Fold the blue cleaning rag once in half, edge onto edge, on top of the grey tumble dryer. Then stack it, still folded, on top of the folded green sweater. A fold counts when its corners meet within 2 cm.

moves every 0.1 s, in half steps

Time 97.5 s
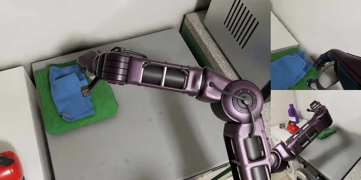C559 R473650352487599508439486578031t513517605i518561605m504561605r489562602l477563591e557618314

R542466532504464488500
R528478520504476492500
hold
R502498500
R500498498
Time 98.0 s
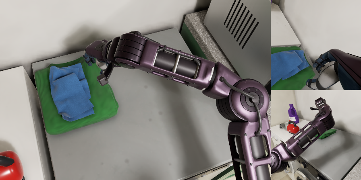C559 R477646356491599508428488569031t513517605i518561605m504561605r489562602l477563591e561619316

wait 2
Rt505493500i500505500m500503500r500504500l501503500
Rt504487500m500505501r501505501
Ri499506500m500505501r501505501l501504500
Rt503487499i500506500m500506501r501506500l501504500
Rt503490499i500506500m500506501r500506500
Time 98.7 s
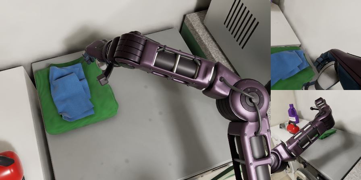C559 R477646356491599508428488569050t517504605i517568605m504567606r490568603l478568592e561619316

Rt503491499i500506500r500506500l501503500
Rt503493500m500505500r500506500l500503499
Rt503494499i500503500r500506500l500503499
Rt503494499i500502500m500504499r500506500l500503500
Rt503492498i500502500m500504499r499506500l500501500
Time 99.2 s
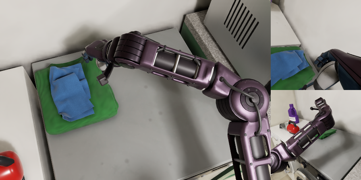C559 R477646356491599508428488569068t522493604i517574605m504574607r490577603l479572591e561619316

Rm500504499r499505499
Rt503493498m500505500r499504499l500502500
Rt505492496i500501500m500505499r500503499l500501500
R490506502498506502500t489515502i500494500m500489499r500489500l498496501
R472522508494516508500i500494500m500489499
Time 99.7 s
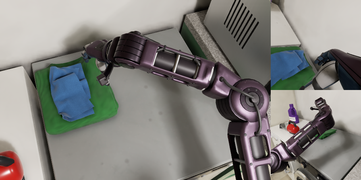C559 R477646356491599508429488569079t525484601i517575605m504578605r489581602l478573591e561619316

R454536514490524512500m500488500r500488500
R444546518488530516500t496515501i500495500r500496500l500498500
R440546520486532518500t499513500r500495500
R442546520486532518500t500505501i500496500r500497500
R442548518488532518500t500503500i500499500
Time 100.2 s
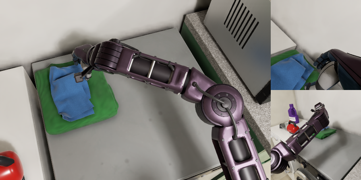C559 R464656361480598501449488585044t513509605i517566605m504567605r489568602l477568592e548622314

R446550516490530516500t500502500i500499500m500499500
R452554514492524514500t500508499i500497500m500498499
R460558512492518512500t500501500i500499500m500499500e446532484
R472556508496512508500t500501500i500501500m500501500e458518482
R486548504e470506486
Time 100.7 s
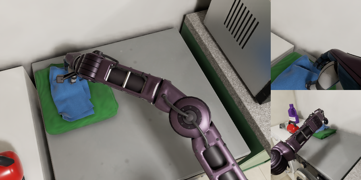C559 R453670365470595498466491594040t513512605i517565605m504565605r489567602l477568592e534629310

R496538500e484502492
R500534498e490504496
R500524498e492504496
R500514496500500500500
Rt499500500
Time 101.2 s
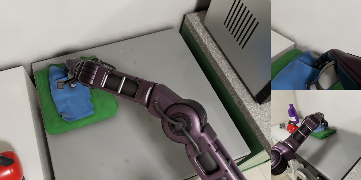C559 R452676365469595499467490594040t514513604i517566605m504567605r489567602l477568592e531629308

R500508498t499499500
Rt499498500
Rt498492500i500506500m500505500r500505500l500506500
R500506502t498477499i500518500m500517500r500520499l500513498
R502504502t499471497i500522499m500522500r500526498l500516495
R504504502498500498500t498467494r500519498
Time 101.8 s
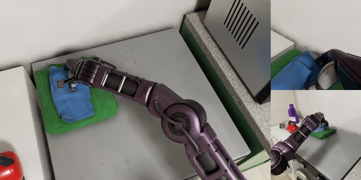C559 R452676365469595498467491594074t515498605i517586605m504584606r489588602l477582589e531629308

R504506500t498473491r500507500l500508496
R504504502r500500501e496500498
R504500502500500500500t498494496r500498501e496496496
R504496502t499501500
R504496502t500509505
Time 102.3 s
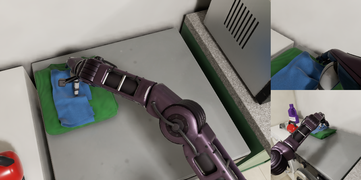C559 R453677366470595497467492594081t512478597i517589604m504589605r489590602l477587586e531629308

R504498502500500500500t501511506
R506498502t501509505
R506500502498500498500t500508503
R504500502t499508503
R504500502t498507502
